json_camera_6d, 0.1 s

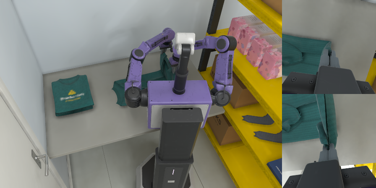R 238 -165 1751, -5 62 78, 95 -21 23, 5. L 170 -326 1895, -11 45 89, 95 -21 22, 7. Base. Camera 1423, 0 -67 -75
{"right": {"position": [0.238, -0.165, 1.751], "rotation": [-0.306, -0.757, 0.578, 0.950, -0.208, 0.231], "gripper": 0.005}, "left": {"position": [0.170, -0.326, 1.895], "rotation": [-0.284, -0.870, 0.404, 0.952, -0.207, 0.224], "gripper": 0.007}, "base": [0.000, 0.000, 0.000]}

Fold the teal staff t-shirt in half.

{"right": {"position": [0.217, -0.176, 1.726], "rotation": [-0.303, -0.765, 0.569, 0.952, -0.211, 0.222], "gripper": 0.007}, "left": {"position": [0.149, -0.337, 1.871], "rotation": [-0.287, -0.871, 0.398, 0.952, -0.215, 0.216], "gripper": 0.006}, "base": [0.000, 0.000, 0.000]}
